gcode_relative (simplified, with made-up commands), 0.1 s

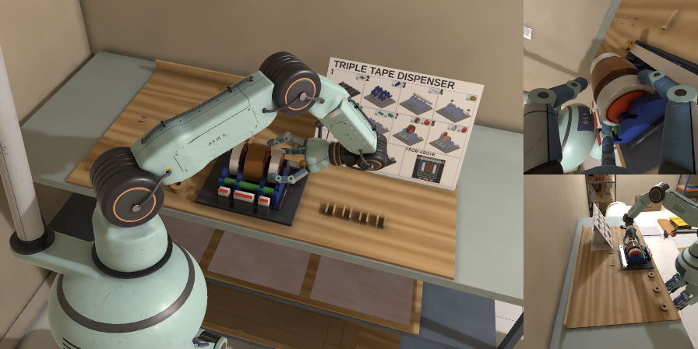R 379 -191 123, -4 94 -34, 2 -34 -94, 88, tips 0 -46 147, 51 21 146, -51 21 147. Base. Camera -612 -445 1035, 69 21 -69, 32 -95 3

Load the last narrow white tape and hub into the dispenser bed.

G91 G1 X0.0 Y0.0 Z1.0 A0.0 B0.0 C0.0 S75.3
M100 (thumb) 0.0 -7.0 1.0
M100 (index) 8.0 5.0 1.0
M100 (middle) -7.0 5.0 1.0
